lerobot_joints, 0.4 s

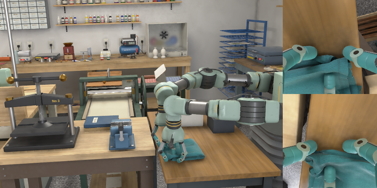R joints 99 7 -107 48 -94 94 25, 642 -43 18, 0 15 -99, -96 27 4, 43, tips 0 -30 147, 26 15 147, -25 15 147. L joints 98 15 -104 55 -99 96 23, 636 95 21, -1 -15 -99, 97 24 -4, 43, tips 0 30 147, 25 -15 146, -26 -15 146. Torso joints 261. Base. Camera 847 1242 622, -7 -96 -27, -100 9 -3
{"right_j1.pos": 98.5, "right_j2.pos": 6.8, "right_j3.pos": -107.2, "right_j4.pos": 47.9, "right_j5.pos": -93.9, "right_j6.pos": 93.6, "right_j7.pos": 25.5, "right_grip.pos": 30, "right_thumb_x.pos": 0.0, "right_thumb_y.pos": -29.5, "right_thumb_z.pos": 146.6, "right_index_x.pos": 25.8, "right_index_y.pos": 14.6, "right_index_z.pos": 146.6, "right_middle_x.pos": -25.3, "right_middle_y.pos": 14.7, "right_middle_z.pos": 146.5, "left_j1.pos": 98.2, "left_j2.pos": 14.9, "left_j3.pos": -103.6, "left_j4.pos": 55.4, "left_j5.pos": -99.0, "left_j6.pos": 95.8, "left_j7.pos": 23.4, "left_grip.pos": 30, "left_thumb_x.pos": 0.0, "left_thumb_y.pos": 29.7, "left_thumb_z.pos": 146.7, "left_index_x.pos": 25.2, "left_index_y.pos": -15.0, "left_index_z.pos": 146.1, "left_middle_x.pos": -25.7, "left_middle_y.pos": -15.0, "left_middle_z.pos": 146.3, "t1.pos": 260.5, "forward.pos": 0.0, "left.pos": 0.0, "turn_left.pos": 0.0}

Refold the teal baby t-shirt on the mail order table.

{"right_j1.pos": 98.1, "right_j2.pos": 6.7, "right_j3.pos": -107.2, "right_j4.pos": 48.0, "right_j5.pos": -94.0, "right_j6.pos": 93.2, "right_j7.pos": 25.8, "right_grip.pos": 5, "right_thumb_x.pos": 0.0, "right_thumb_y.pos": -14.1, "right_thumb_z.pos": 141.3, "right_index_x.pos": 6.4, "right_index_y.pos": 3.8, "right_index_z.pos": 138.1, "right_middle_x.pos": -5.7, "right_middle_y.pos": 3.2, "right_middle_z.pos": 138.2, "left_j1.pos": 97.9, "left_j2.pos": 14.6, "left_j3.pos": -103.5, "left_j4.pos": 55.2, "left_j5.pos": -99.1, "left_j6.pos": 95.5, "left_j7.pos": 23.6, "left_grip.pos": 22, "left_thumb_x.pos": 0.0, "left_thumb_y.pos": 26.1, "left_thumb_z.pos": 145.4, "left_index_x.pos": 21.8, "left_index_y.pos": -12.6, "left_index_z.pos": 144.9, "left_middle_x.pos": -22.3, "left_middle_y.pos": -12.6, "left_middle_z.pos": 145.1, "t1.pos": 260.4, "forward.pos": 0.1, "left.pos": 0.0, "turn_left.pos": 0.0}
